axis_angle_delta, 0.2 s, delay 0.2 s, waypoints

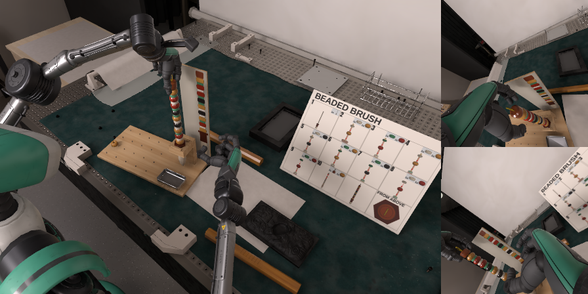R 568 -154 1075, 13 99 0, 99 -13 0, 28, tips 16 17 107, 16 77 108, 6 44 74, -10 40 66, -22 39 60. L 592 9 1179, 0 0 -100, -84 -55 0, 50, tips 15 -14 125, 23 -79 126, 6 -79 125, -10 -40 66, -21 -39 59. Base. Camera 116 -598 1706, 52 47 -72, 66 -75 -1

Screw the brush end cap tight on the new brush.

right position: 0.0 0.0 0.0; rotation: -0.38 0.78 0.50 0.4; thumb: 0.0 0.0 0.0; index: 0.0 0.0 0.0; middle: 0.0 0.0 -0.1; ring: 0.0 0.0 0.0; little: 0.0 0.0 0.0
left position: 0.0 0.1 -0.1; rotation: 0.00 -0.01 1.00 16.0; gripper: 5.0; thumb: 0.0 0.0 0.0; index: 0.0 0.0 0.0; middle: 0.0 0.0 0.0; ring: 0.0 0.0 -0.1; little: 0.0 0.0 0.0
base: 0.0 0.0 0.0
